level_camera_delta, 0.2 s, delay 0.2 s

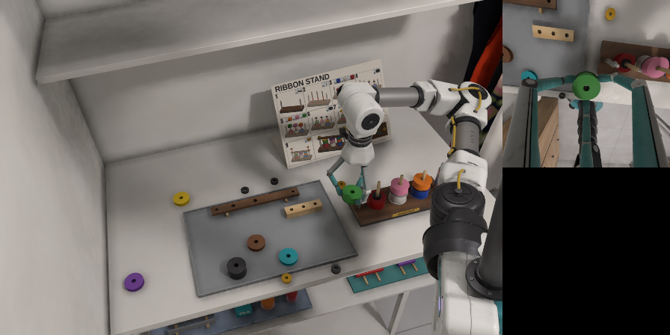R 226 971 867, 0 100 0, 99 1 -15, 48, tips 0 -30 198, 26 15 199, -27 16 199. Base. Camera 1133, -5 70 71, 100 7 0

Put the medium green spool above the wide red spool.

R599485533499503499485t500517496i477486492m522487493 B500500500
